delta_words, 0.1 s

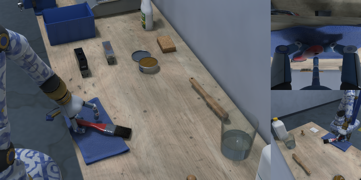R -224 1054 1127, 40 91 14, 13 -21 97, 47, tips 0 -28 133, 23 15 132, -34 20 147. Camera 1074, -2 63 78, 100 4 0

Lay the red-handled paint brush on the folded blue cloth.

R up 2 tipnear 2 tipleft 5 open 1t500500499i500500500m499501500
